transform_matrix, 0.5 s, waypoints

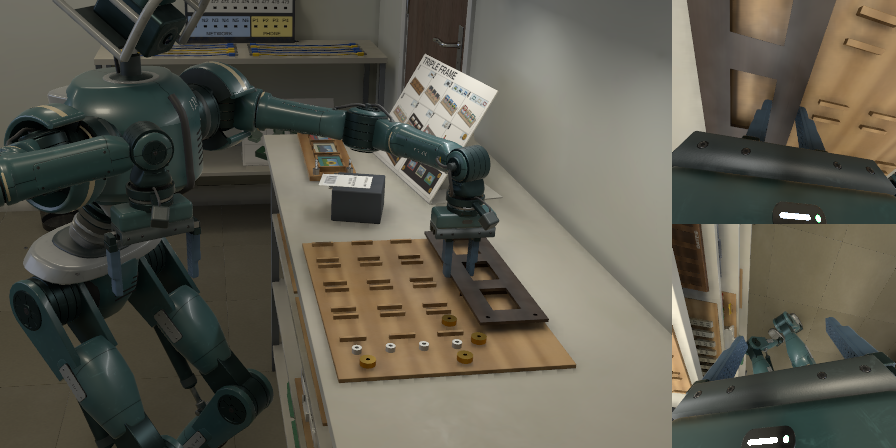R 320 -272 939, 0 0 -100, -44 -90 0, 110. L 615 220 833, 0 0 -100, -77 -64 0, 34. Base. Camera 1120 -1107 1513, -46 80 -39, 86 51 3
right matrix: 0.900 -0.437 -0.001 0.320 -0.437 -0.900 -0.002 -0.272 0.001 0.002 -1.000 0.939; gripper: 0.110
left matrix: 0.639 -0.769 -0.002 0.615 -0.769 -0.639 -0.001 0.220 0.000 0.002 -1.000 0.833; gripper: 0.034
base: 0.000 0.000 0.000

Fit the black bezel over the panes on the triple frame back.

right matrix: 0.900 -0.437 0.000 0.320 -0.437 -0.900 -0.002 -0.273 0.001 0.002 -1.000 0.939
left matrix: 0.638 -0.770 0.002 0.572 -0.770 -0.638 -0.002 0.249 0.003 -0.001 -1.000 0.925; gripper: 0.022
